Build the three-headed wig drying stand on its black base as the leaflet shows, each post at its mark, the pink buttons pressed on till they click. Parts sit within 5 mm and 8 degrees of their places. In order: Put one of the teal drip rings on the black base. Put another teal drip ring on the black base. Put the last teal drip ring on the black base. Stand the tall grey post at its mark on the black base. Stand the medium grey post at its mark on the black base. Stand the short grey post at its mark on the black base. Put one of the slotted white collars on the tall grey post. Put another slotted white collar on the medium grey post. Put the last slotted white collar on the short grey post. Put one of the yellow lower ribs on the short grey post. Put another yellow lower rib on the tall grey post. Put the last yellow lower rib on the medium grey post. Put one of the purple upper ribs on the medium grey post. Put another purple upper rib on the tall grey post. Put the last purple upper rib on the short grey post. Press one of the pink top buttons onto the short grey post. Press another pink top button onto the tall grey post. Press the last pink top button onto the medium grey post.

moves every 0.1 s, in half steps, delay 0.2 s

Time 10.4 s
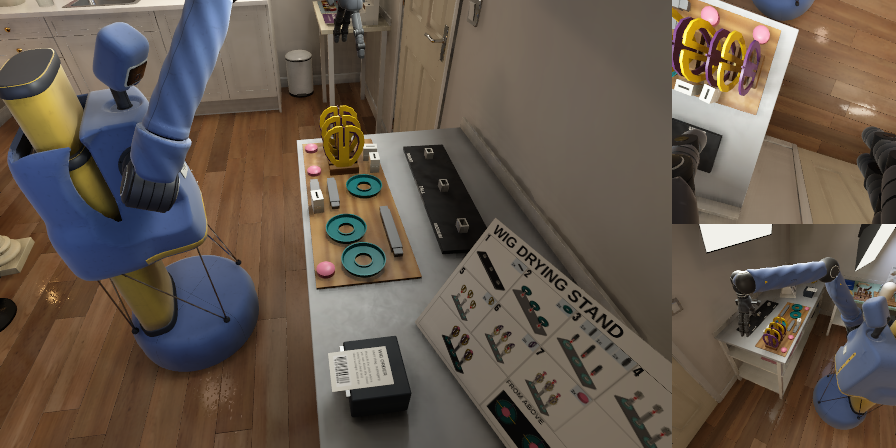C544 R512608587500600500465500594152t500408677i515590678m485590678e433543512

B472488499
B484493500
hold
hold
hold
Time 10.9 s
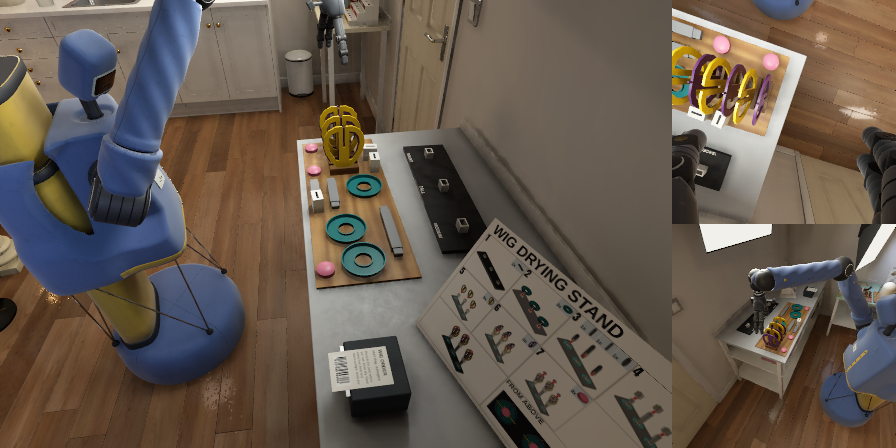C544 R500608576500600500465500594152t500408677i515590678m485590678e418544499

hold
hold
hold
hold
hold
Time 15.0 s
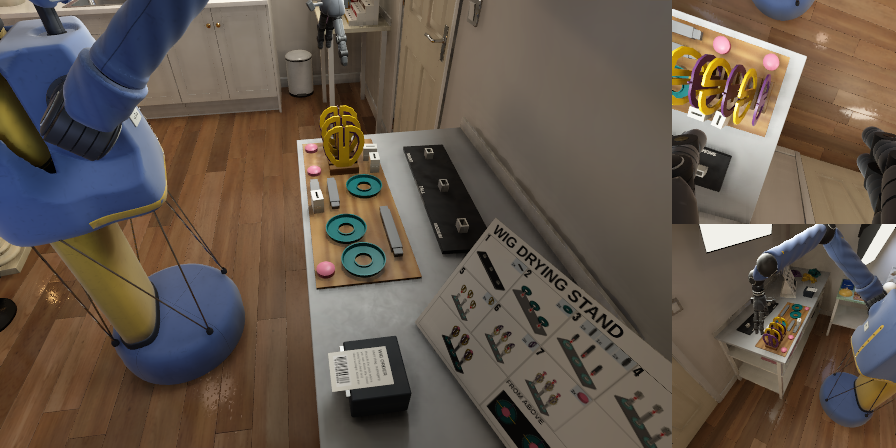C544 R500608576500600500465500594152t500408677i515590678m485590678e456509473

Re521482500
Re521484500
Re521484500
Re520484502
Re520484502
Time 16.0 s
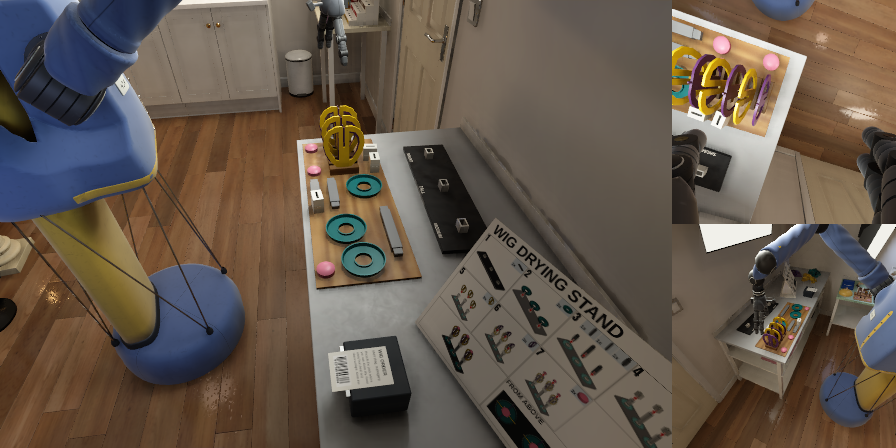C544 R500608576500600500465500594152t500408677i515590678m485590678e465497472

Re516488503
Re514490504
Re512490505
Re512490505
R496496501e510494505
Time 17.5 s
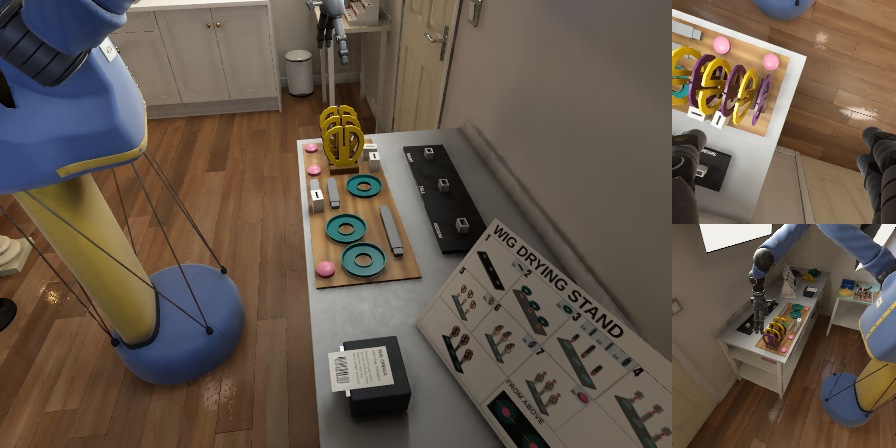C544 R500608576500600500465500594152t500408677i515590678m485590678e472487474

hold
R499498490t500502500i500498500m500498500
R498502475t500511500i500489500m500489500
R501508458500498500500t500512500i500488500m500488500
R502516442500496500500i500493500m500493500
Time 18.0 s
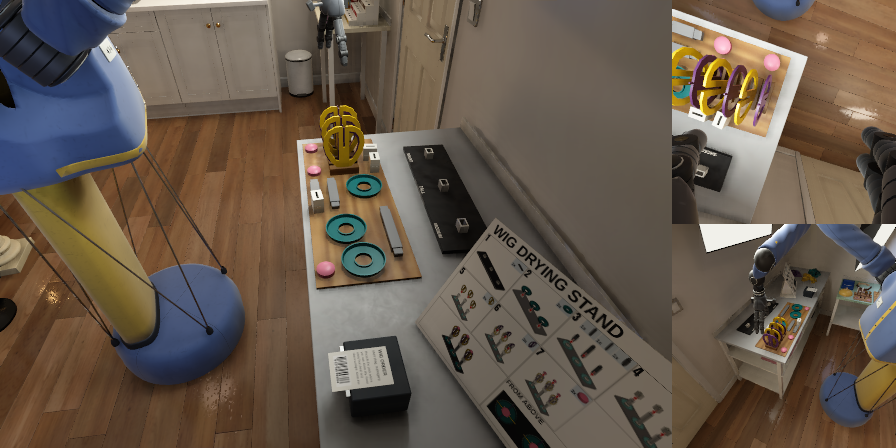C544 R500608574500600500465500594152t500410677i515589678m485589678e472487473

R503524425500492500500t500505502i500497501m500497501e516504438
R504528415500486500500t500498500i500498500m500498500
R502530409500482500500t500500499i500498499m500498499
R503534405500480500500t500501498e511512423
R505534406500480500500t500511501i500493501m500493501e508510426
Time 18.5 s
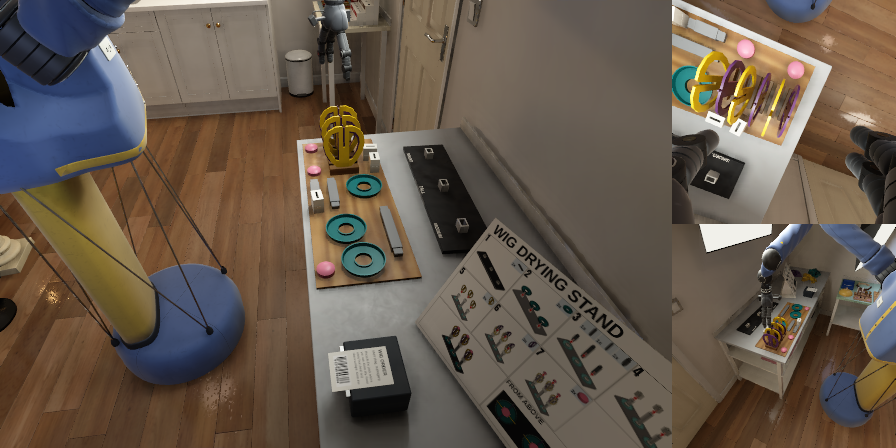C544 R501615556500600501458499591135t500420678i515577679m485577679e475487457

R508534407498478501500t500501500i500501500m500501500e509518424
R510534406498478501500i500501500m500501500e520544414
R512536406500478500500e517548410
R510536406500480500500e515550409
R507534405497480499500e510554408
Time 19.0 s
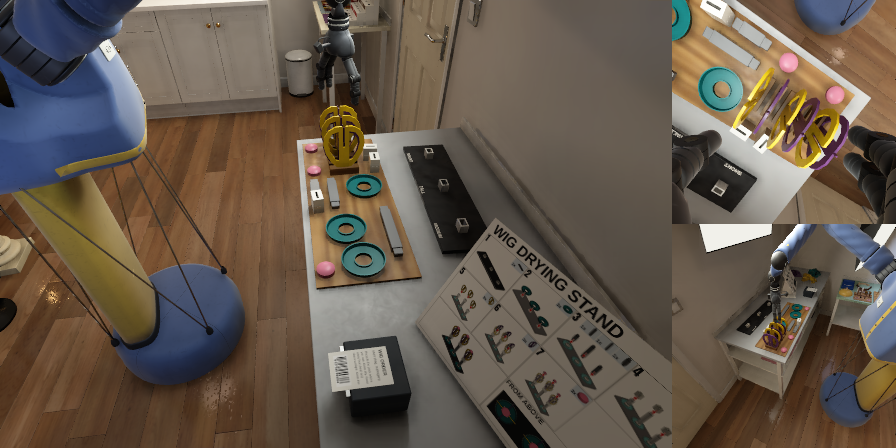C544 R504625530500600501441499580130t500423677i515576678m485576678e478492435

R505532404497478499500
R504534402498478501500e500550408
R504534402500478500500e496558403
R504536402500480500500
R503536406497480499500
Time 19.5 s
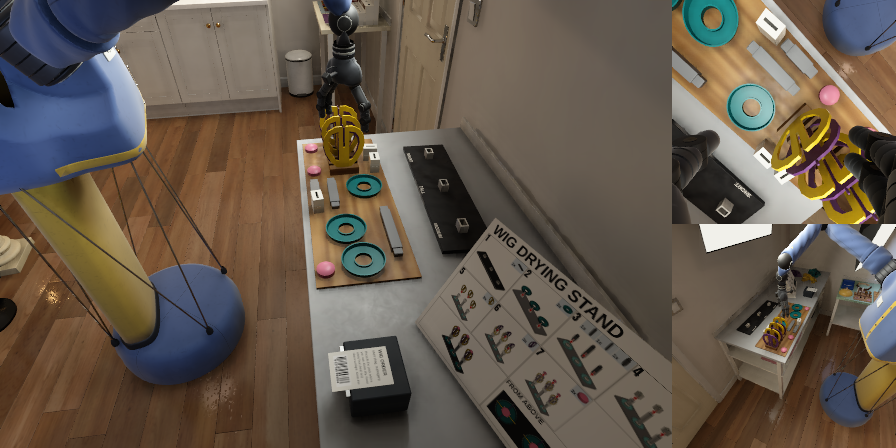C544 R506634506500600500427500568132t500422677i515576678m485576678e479504409

R506534410497478499500
R505536410500478500500e481556416
R506536408500480500500e477562411
R507538403497480499500e474548420
R507538403497480499500e470536428
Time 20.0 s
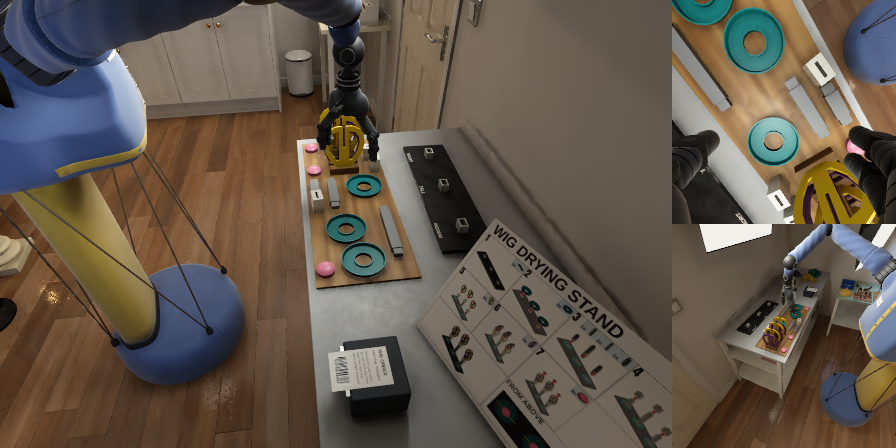C544 R508646478500600501414499550132t500422677i515576678m485576678e474516386

R505538406499482498500
R505536406500484500500e462558422
R507534405500490500500
R507536403497496499500
R509534405497498499500
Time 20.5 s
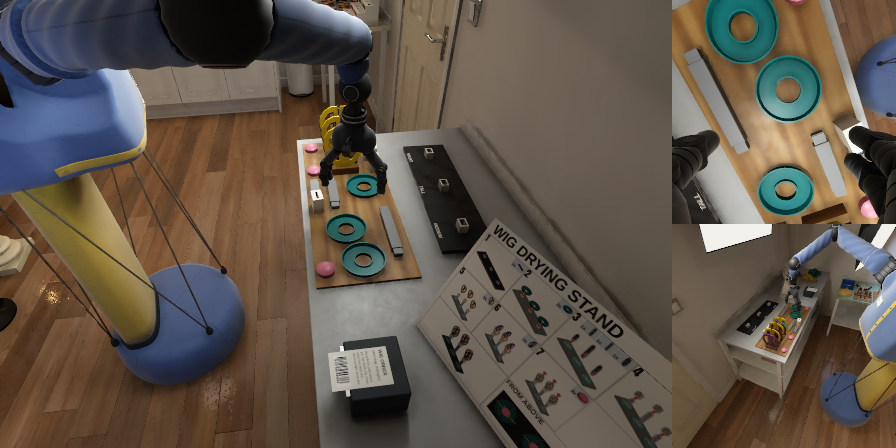C544 R510656452500600501406499535132t500422677i515576678m485576678e465528364

R509536405
R508538407e456552441
R505540410
R504536423
R505530437
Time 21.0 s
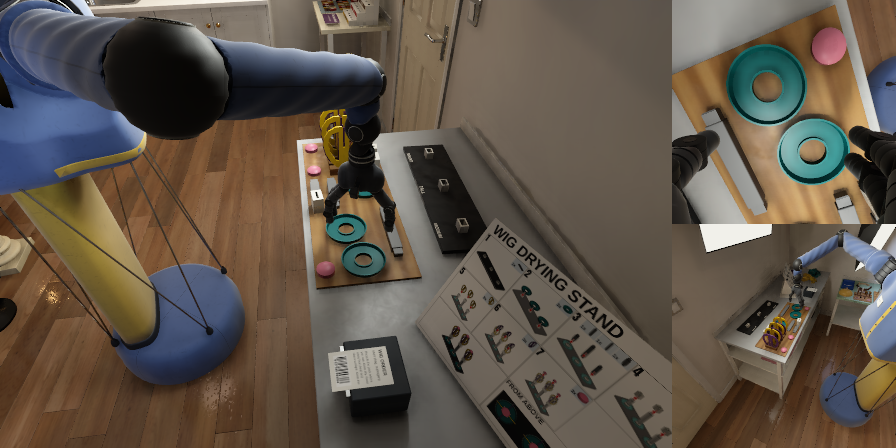C544 R513667426499600500406499533132t500422677i515576678m485576678e453540347

R503524457
R502522472
R500518487e493524490
R497514497e496526493
hold
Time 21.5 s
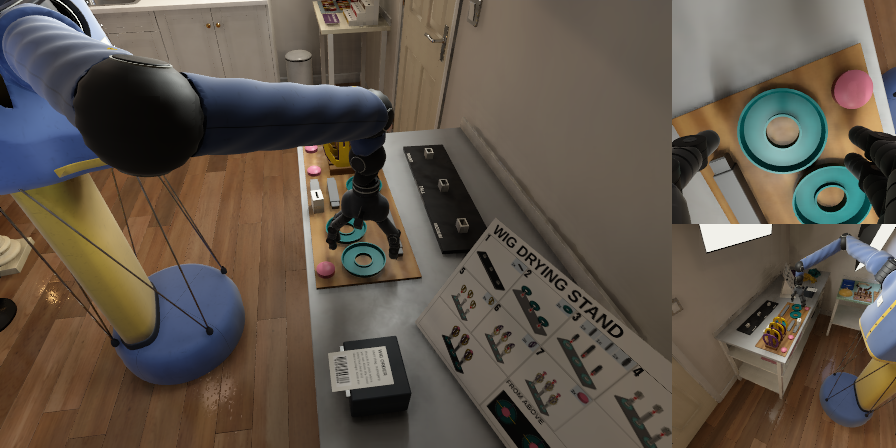C544 R515675412500600500406500534132t500422677i515576678m485576678e447546340

hold
hold
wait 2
R497496503
R495494504
hold
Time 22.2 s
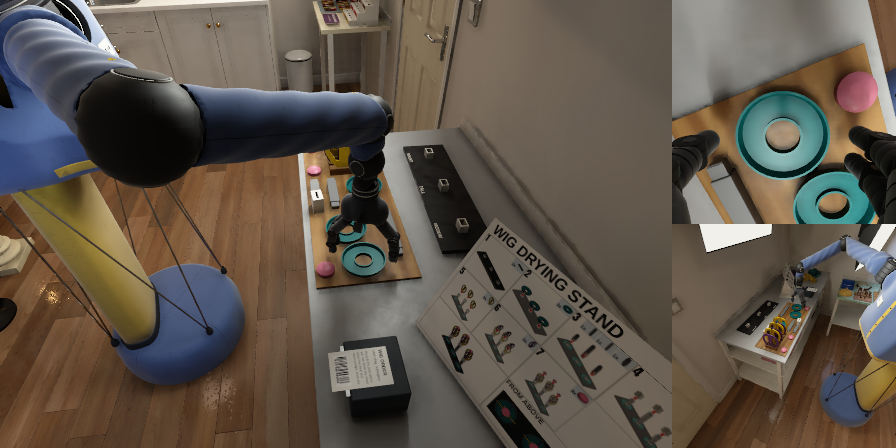C544 R514677412500600500406500534132t500422677i515576678m485576678e446549339

hold
hold
R503508501
R505520503
R505526503
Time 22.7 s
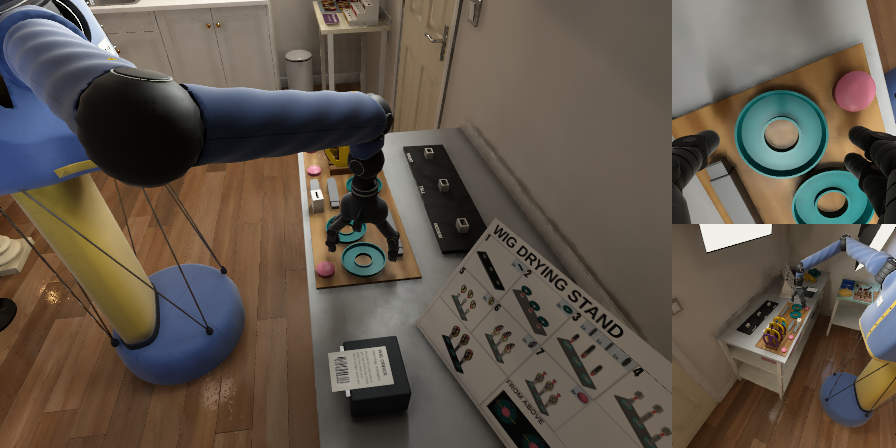C544 R514677412500600500406500534132t500422677i515576678m485576678e446549339

R501526502
R496522501
R494514502501500497500
hold
hold
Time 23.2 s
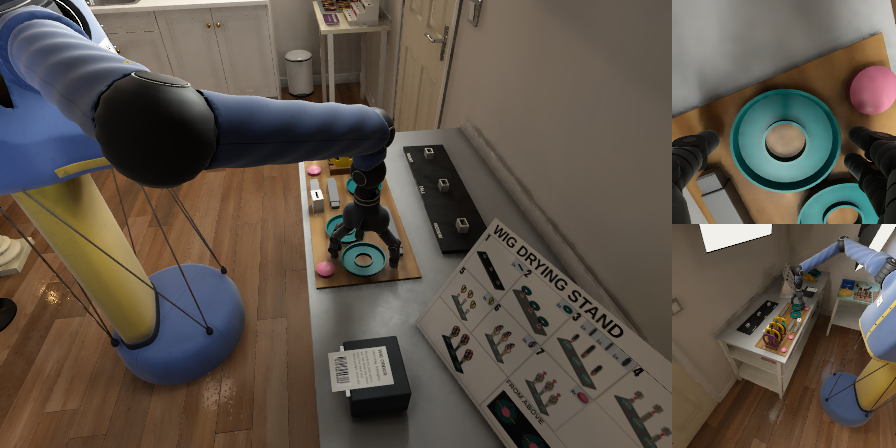C544 R515684413500600500406500534132t500422677i515576678m485576678e449551341

R498496501
R498498501
hold
hold
Rt500506500i500496500m500496500
hold
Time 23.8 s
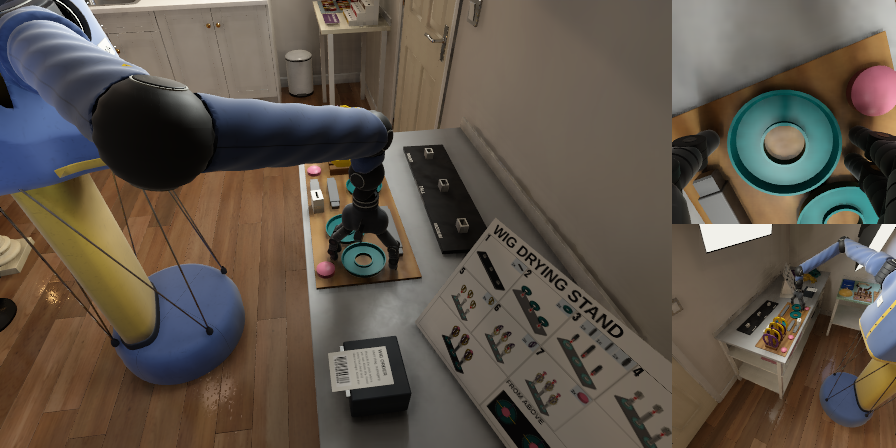C544 R515685413500600500406500534132t500422677i515576678m485576678e448552341

Ri500496500m500496500
Ri500496500m500496500
Rt500501500i500496500m500496500
Rt500502500i500495500m500495500
Rt500503500i500495500m500495500
Rt500503500i500495500m500495500
Rt500503500i500495500m500495500
Rt500503500i500495500m500495500
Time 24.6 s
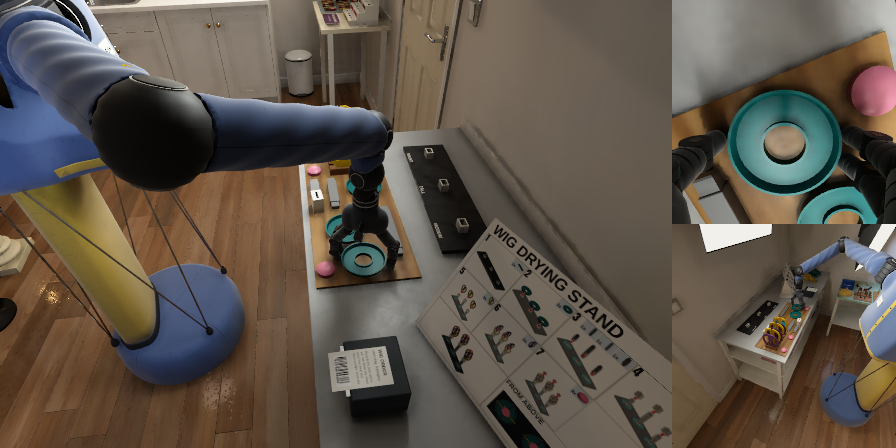C544 R515685413501600500406500534116t500429677i515567678m485567678e448552341

Rt500501500i500495500m500499500
Rt500498500i500499500m500501500
Rt500505500i500497500m500496500
Rt500511501i500493501m500492501
R498494501t500516501i500490501m500489501
R498490501t500514501
R496486501t500515500i500488500m500488500
R497484503
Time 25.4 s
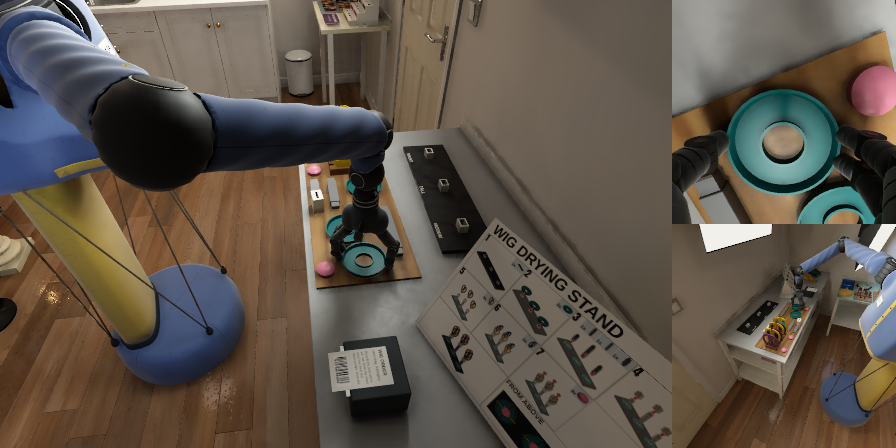C544 R515685413501600500406500534107t500433677i515562678m485563678e448552341

R497486503
hold
hold
hold
R505482503
R514470506
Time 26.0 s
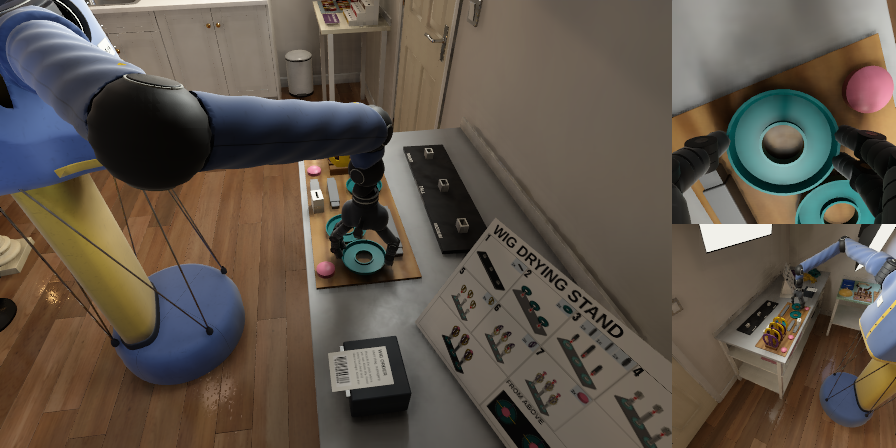C544 R515682413501600500406501534107t500433677i515561678m485562678e447551340

R530464515
R547466523
R566468527
R577470530
R586470533
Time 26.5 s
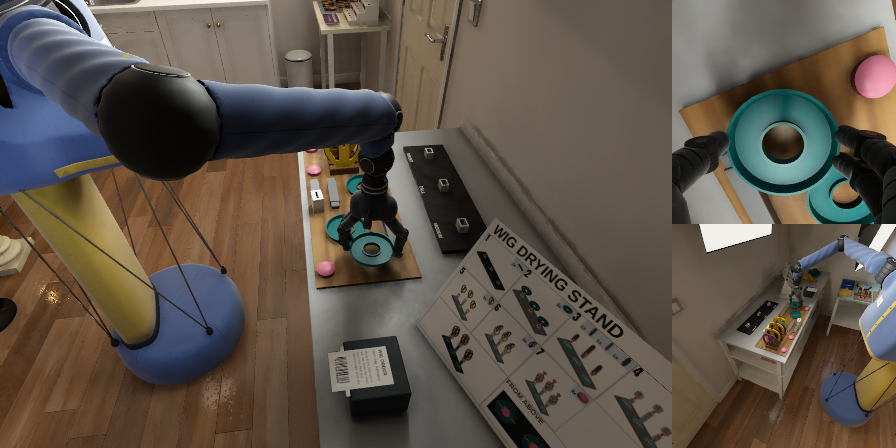C544 R522676415501600500406500534107t500433677i515561678m485562678e451549344

R588472537e558486569
R590476538e561484579
R592478537
R590482538
R591484540
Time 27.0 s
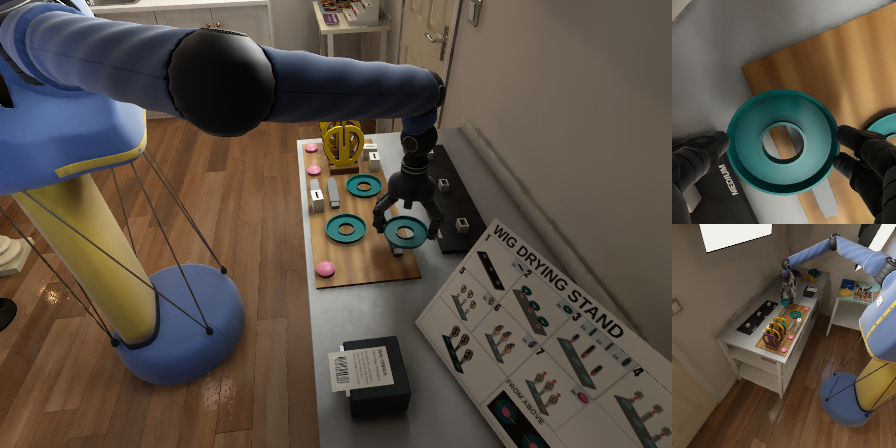C544 R545670424500600500406500534107t500433677i515561678m485562678e465545361

R590486538
R589488536
R582496532e550510602
R575502530
R561506526
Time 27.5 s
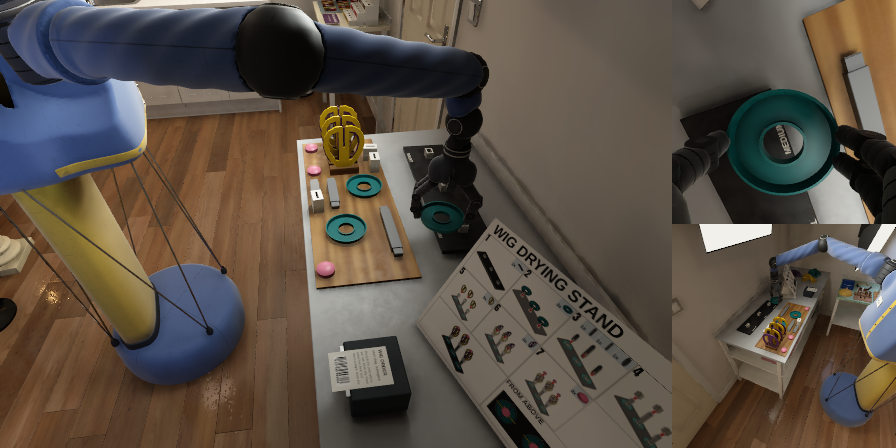C544 R570667434499600501406499534107t500433677i515561678m485562678e480545383

R545514517
R526518508499500498500
R509518501
R498516501
R496510501
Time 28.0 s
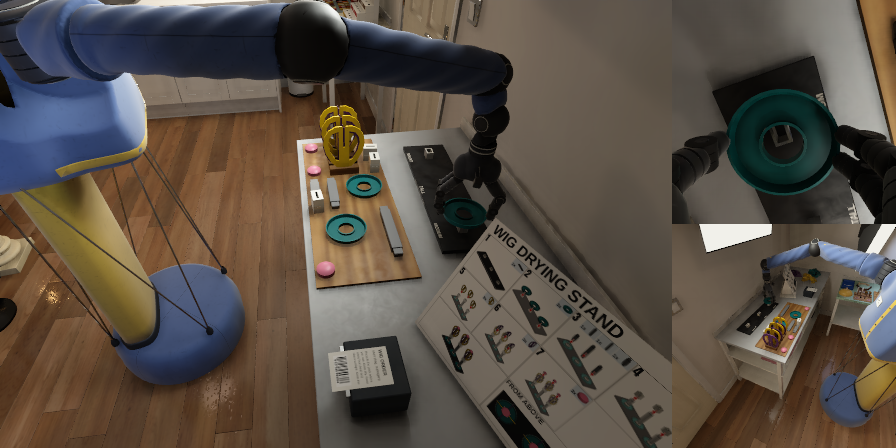C544 R586670439499600500406499534107t500433677i515561678m485562678e487549402

hold
R496498501
hold
hold
hold
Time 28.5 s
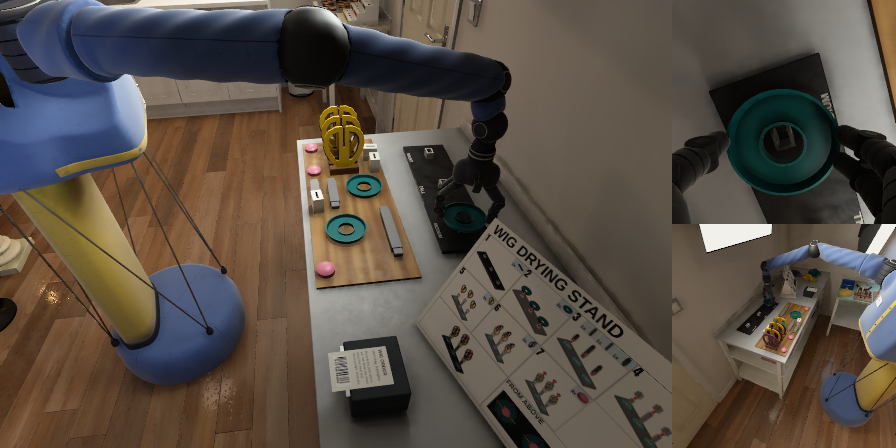C544 R586674440500600500406500533107t500433677i515561678m485562678e488551403

hold
R496496499
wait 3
R498502501
R501508502497500499500
R501512502
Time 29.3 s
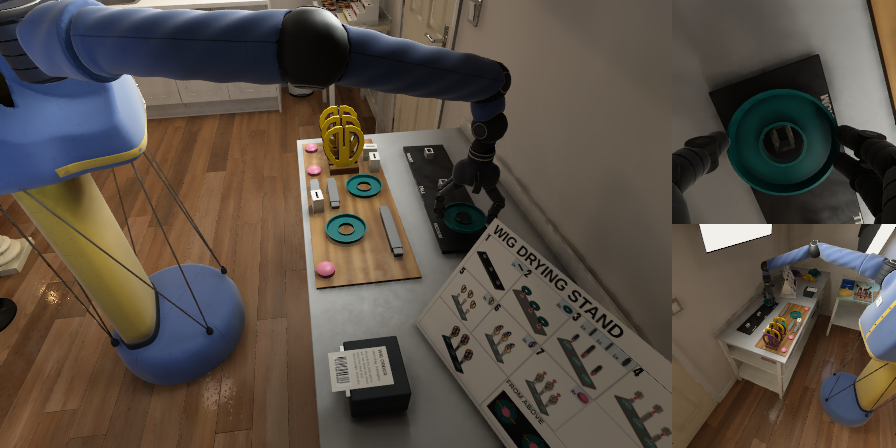C544 R586674439500600500406500533107t500433677i515561678m485562678e488551402

R498508501
R496506499
R497506499
R498512501
R499516503
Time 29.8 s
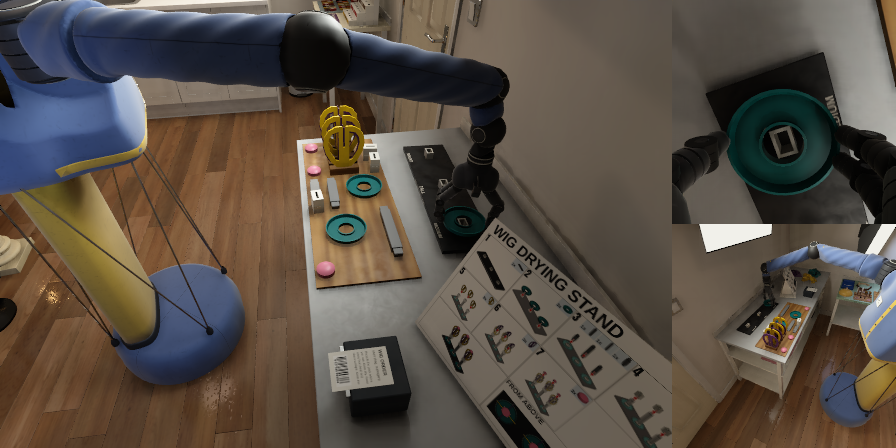C544 R586677439500600499406501533107t500433677i515561678m485562678e488553404

R497516503
R496514501
R496512499
R496508499
R496502501
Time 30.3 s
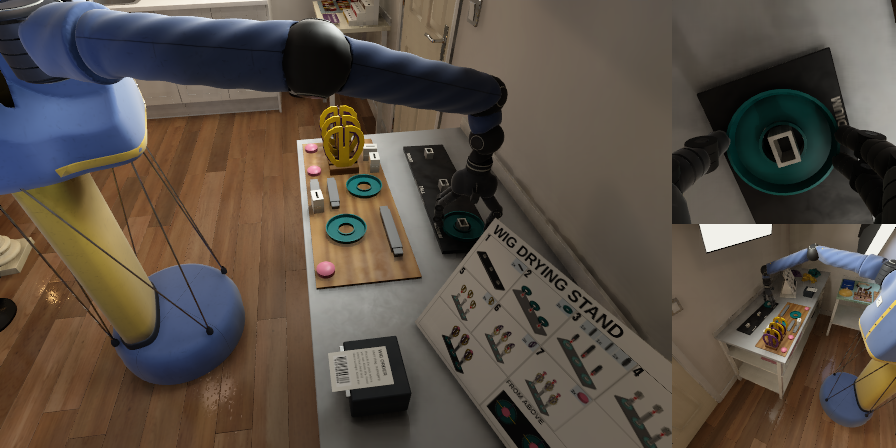C544 R587682439500600499406501533107t500433677i515561678m485562678e489556405

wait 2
Rt500508501i500495500m500495500
R496498501t500501500i500500501m500500501
Rt500498500i500501500m500501500
R496496501t500497500i500503500m500502500
Rt500496500i500504500m500503500
R496492501t500493500i500509500m500508500
R496482501t500492500i500514500m500513500
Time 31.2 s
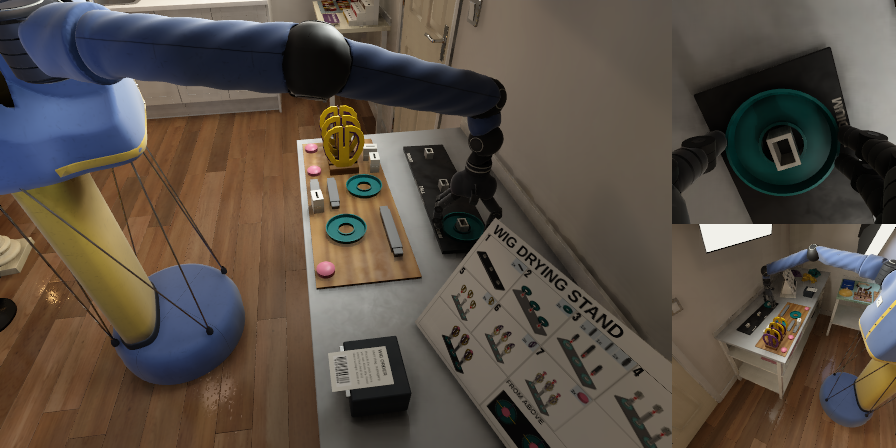C544 R586683439500600499406501533112t500430676i515563678m485564678e489557405

R492472502i500511500m500510500
R475464502i500505499
R452462501t500500501
R427464503t500501501e476470440
R407470505t500501500e471476430
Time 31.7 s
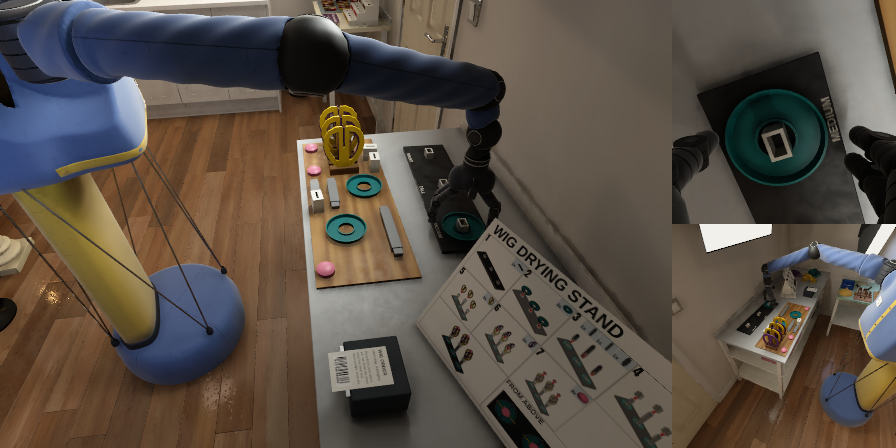C544 R583678439501600499406501534133t500421676i515576678m485576678e487553401

R397474506e468488426
R395476507e467490431
R391486506e467496437
R392486503e466496440
R391486506
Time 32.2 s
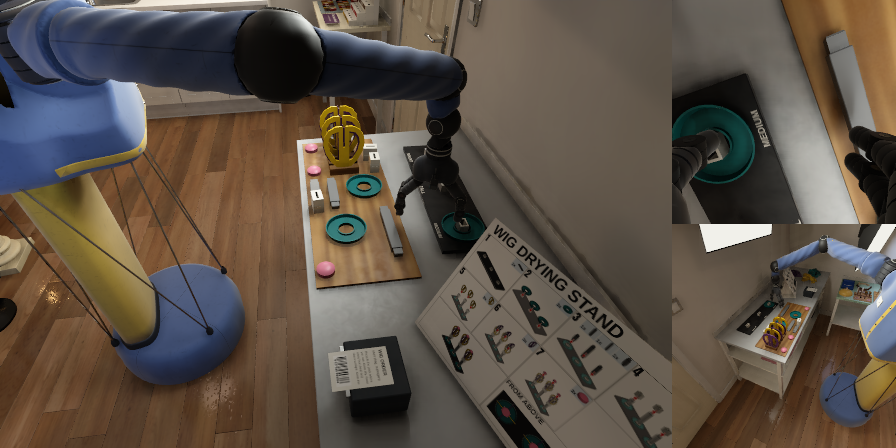C544 R561671440502600499406502533132t500422677i515576678m485576678e478546380

R391488506501500504500
R391492506
R391496506e469504455
R395500507e469504457
R399504507e474510464
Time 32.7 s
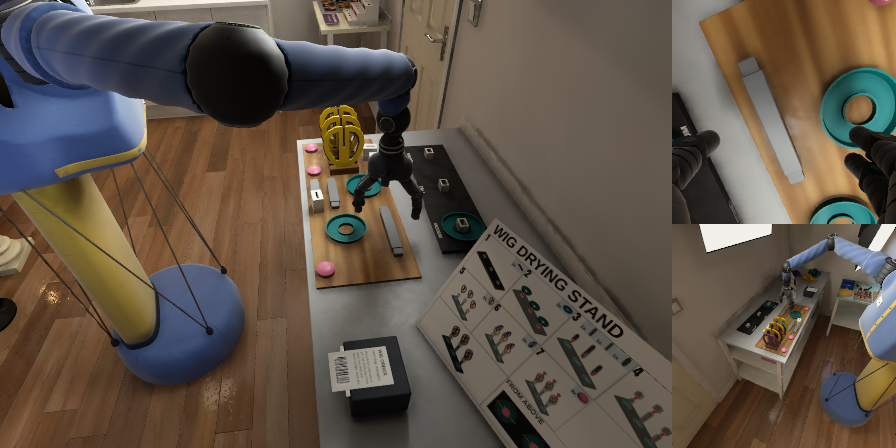C544 R533669442502600499406502534132t500422677i515576678m485576678e467545363

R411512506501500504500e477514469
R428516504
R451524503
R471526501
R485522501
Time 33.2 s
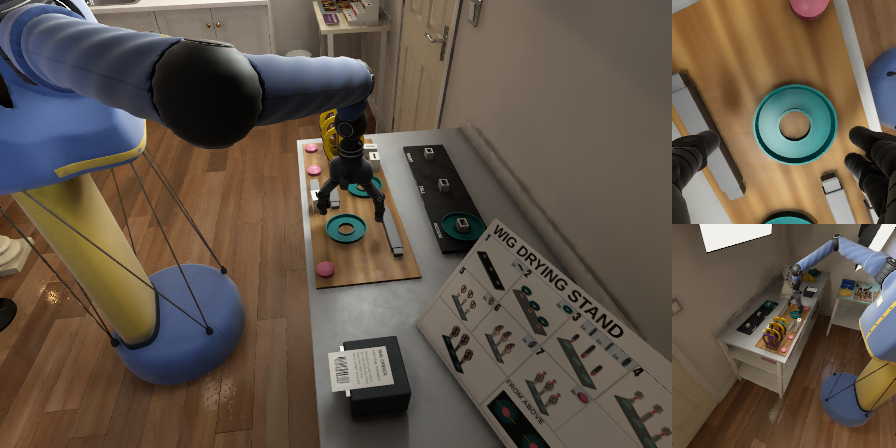C544 R507672443501600500406501534132t500422677i515576678m485577678e460547354

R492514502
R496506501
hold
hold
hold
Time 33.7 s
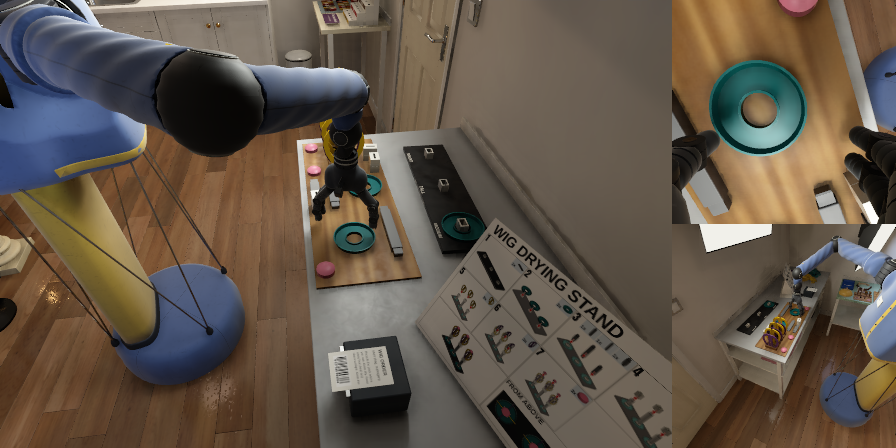C544 R505677443500600500406500534132t500422677i515576678m485576678e461550354

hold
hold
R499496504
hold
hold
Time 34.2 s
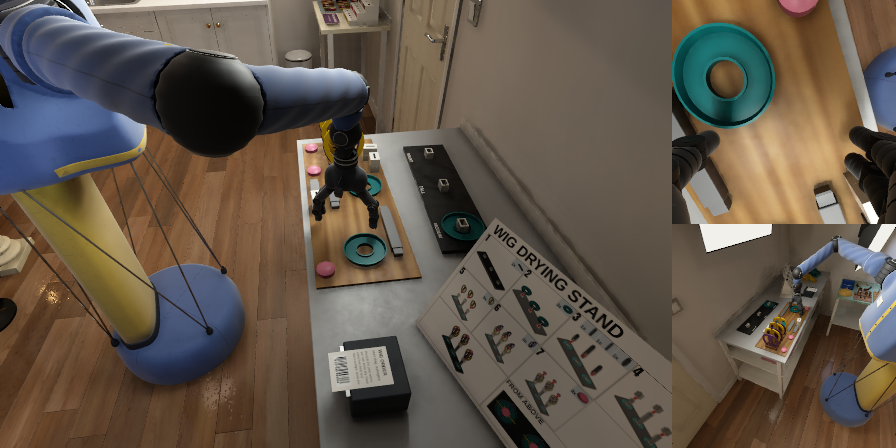C544 R505677443500600500406500534132t500422677i515576678m485576678e460550354

hold
R502492493500502500500
R507484483500504500500
R514482470500510500500
R520482458499516498500
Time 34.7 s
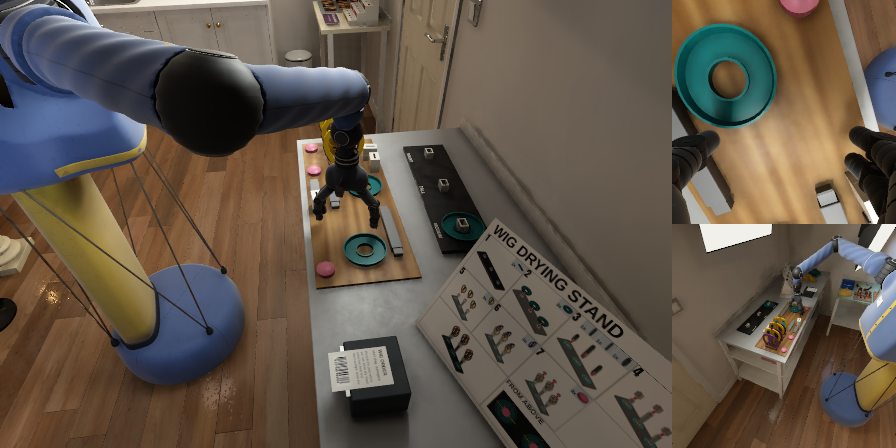C544 R505676443500600500406500534132t500422677i515576678m485576678e460550354

R527484447499522498500e474496473
R531484440500524500500
R530490442500522500500
R526496450500520500500
R517506467497512499500
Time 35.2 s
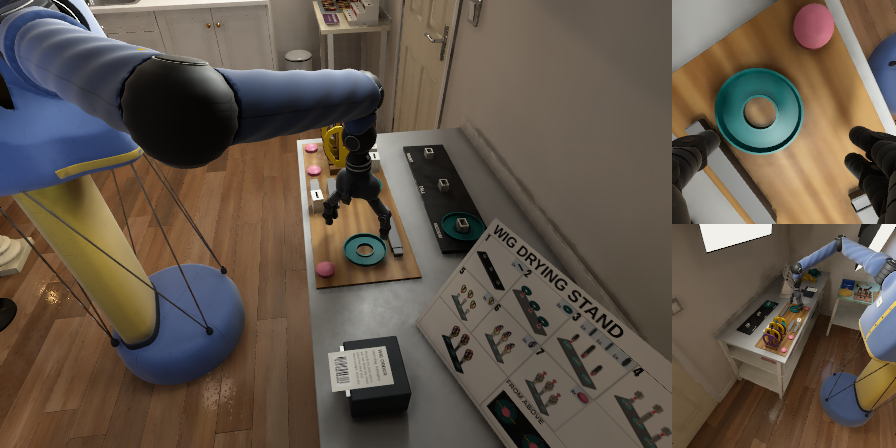C544 R513672429500600501414500550132t500422677i515576678m485576678e454549347

R507514483497506499500
R500518494
R497514499
R498506501
hold
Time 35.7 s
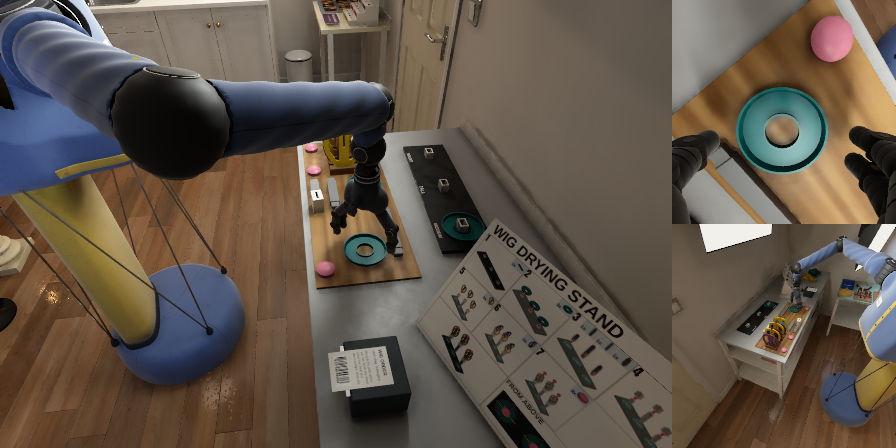C544 R516676422500600500418500557132t500422677i515576678m485576678e452551344

hold
hold
R498508501
R502518499
R502524499501500502500e509508508
R500524500e509508510
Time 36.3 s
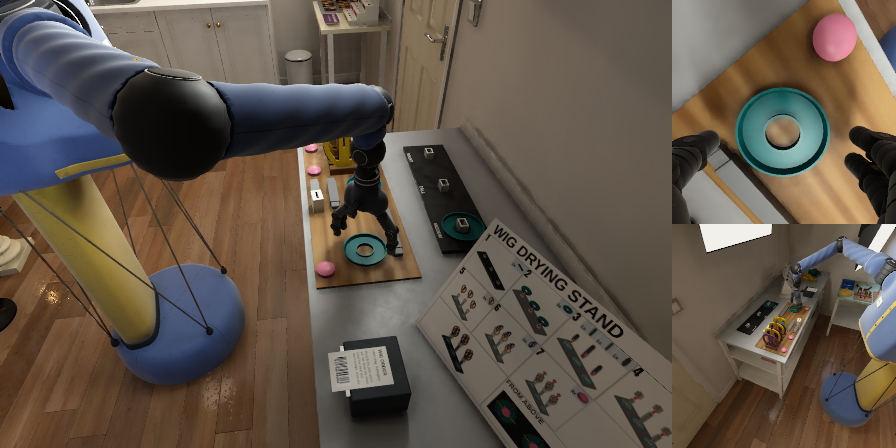C544 R516678422500600500418500557132t500422677i515576678m485576678e452552345

R499522503e505506503
R497516503e503508501
Re503502501
R496500501
R496496501
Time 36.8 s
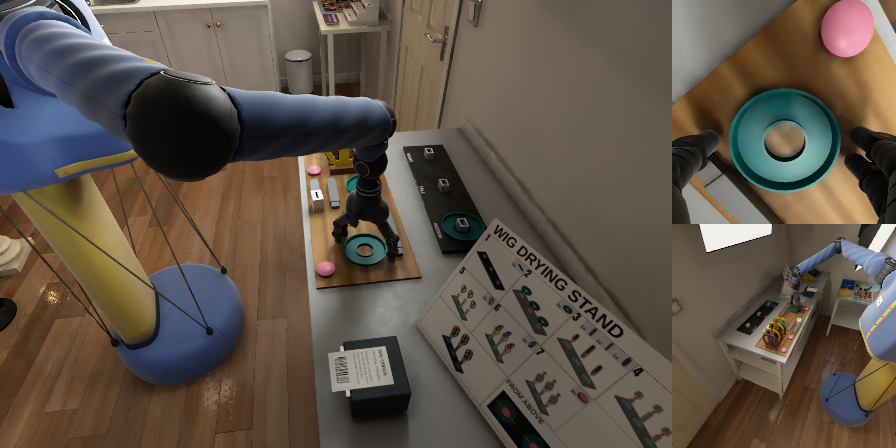C544 R517684422499600500418499557132t500422677i515576678m485576678e454553346

hold
Rt500504500i500495501m500497500
Rt500505500i500494501m500496500
Ri500494500m500496500
Rt500503500i500496500m500496500
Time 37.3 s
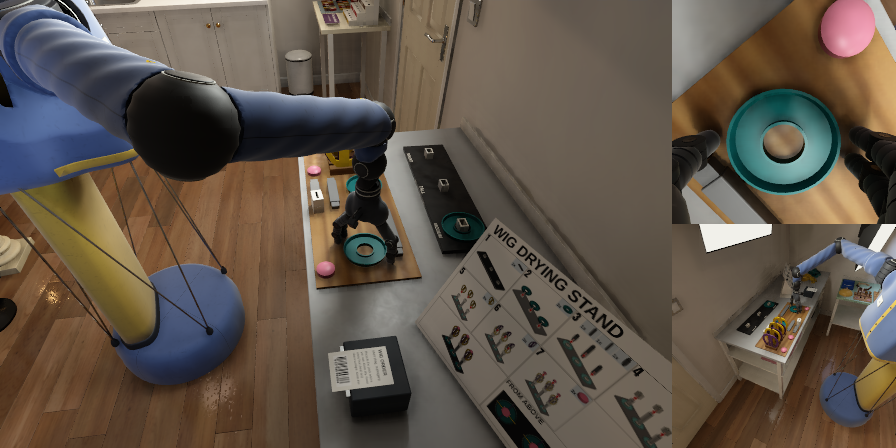C544 R516685422499600500418499557132t500422677i515576678m485576678e454553347

Ri500496500m500496500
Rt500502500i500495500m500496500
Rt500503500m500496500
Rt500503500i500495500m500496500
Rt500503500i500495500m500495500
Rt500503500i500495500m500495500
Rt500501500i500499500m500495500
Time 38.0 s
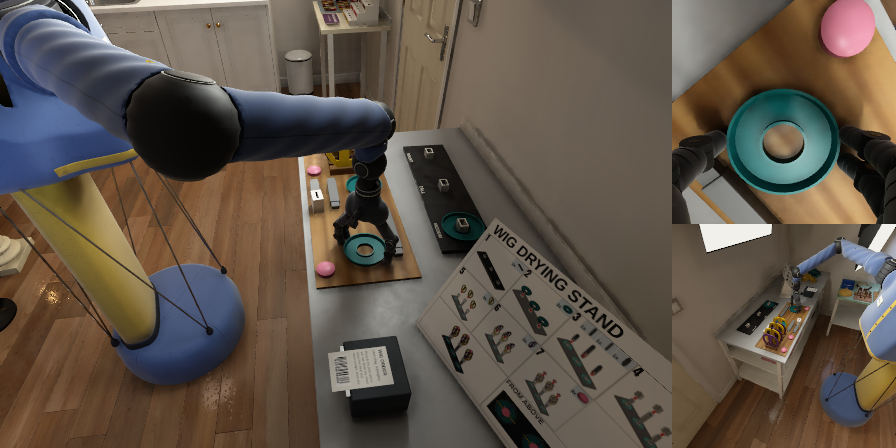C544 R516685422499600500418499557114t500430677i515565678m485568678e454553346

Rt500499500m500495500
Ri500501500m500495500
Rt500506500i500496500m500498500
R498496501t500513501i500492501m500495501
R498492501t500517501i500489501m500491501
R498488501t500515501i500489500
R498484501t500515500i500487500m500488500
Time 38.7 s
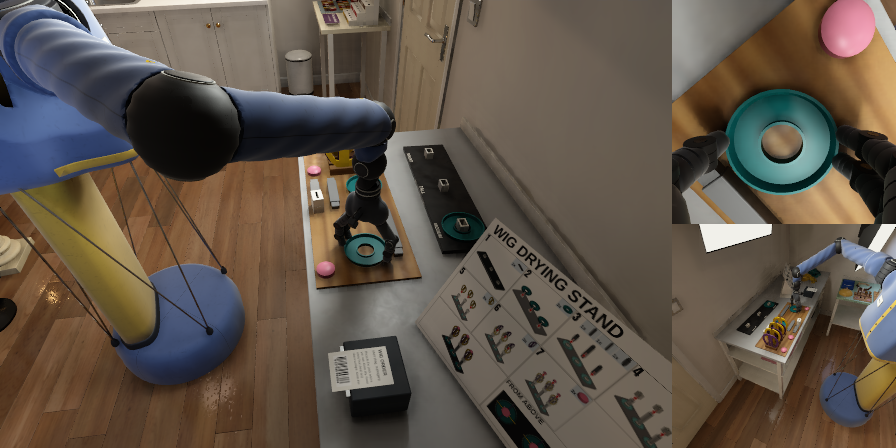C544 R517684422499600500418499557107t500433677i515562678m485563678e454553346

R496484501
R496488501i500488500
hold
hold
hold
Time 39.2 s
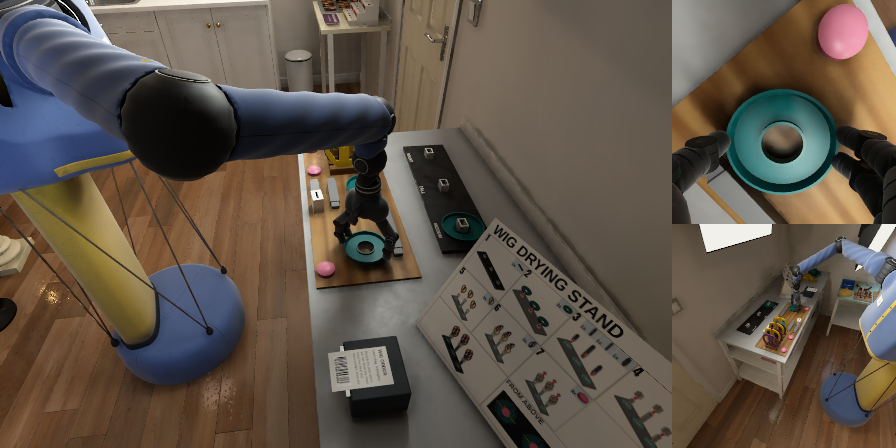C544 R516682422499600500418499557106t500433677i515562678m485562678e453552346

R499480504
R506462511
R519452525
R534454541
R554458556e546478552
R567464564e559482571
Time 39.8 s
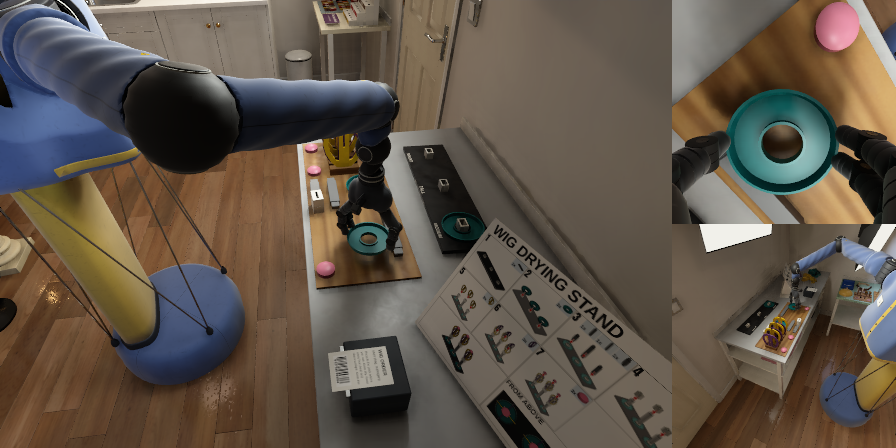C544 R520675425500600500418499557106t500433677i515562678m485562678e454551347

R573472571e561486577
R572480573e561488583
R570484572e557494585
R570484574e553496586
R571486576e550498589
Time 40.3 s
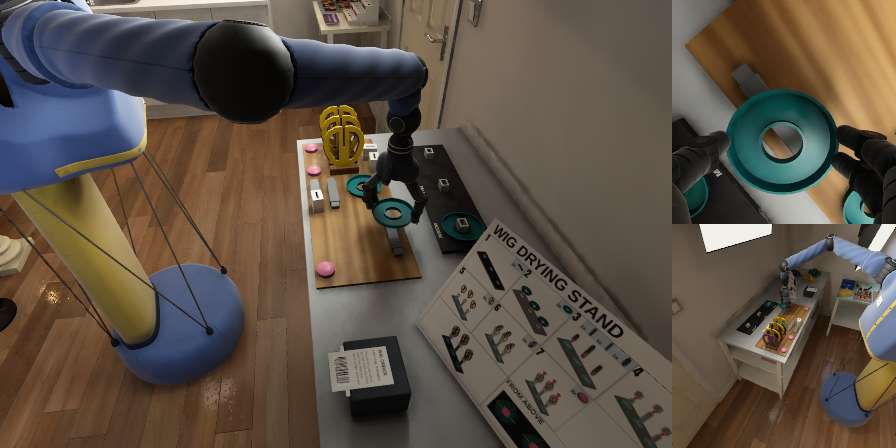C544 R538668443499600500418499557106t500433677i515562678m485562678e469545365

R573488575e550502597
R572492573e547506598
R574496573e544510603
R577500574e543518612
R577502576e538516618
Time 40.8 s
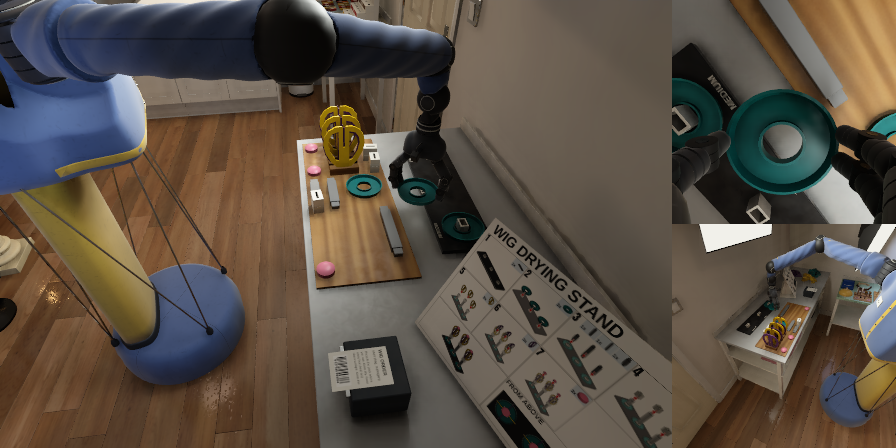C544 R559666463498600500418499557106t500433677i515562678m485562678e483544390

R570506572
R562508568
R552508557
R539510544
R526512527
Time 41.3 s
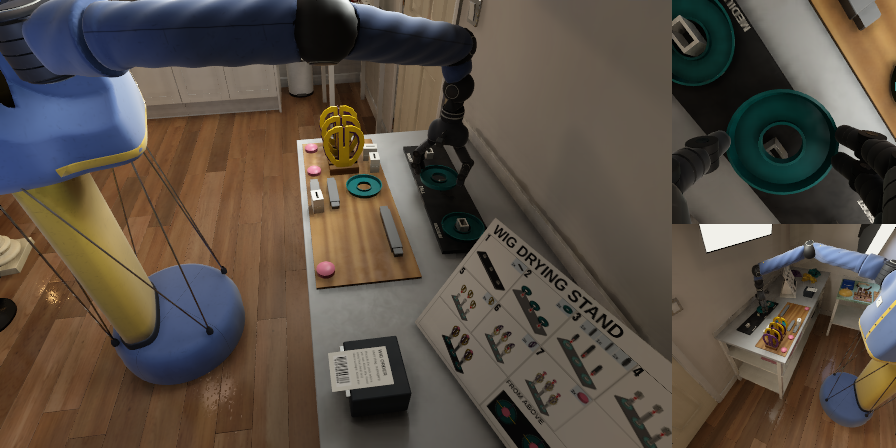C544 R578669482498600500418498557106t500433677i515561678m485562678e492548420

R511514515
R504514505
R501510502
R498506501
hold
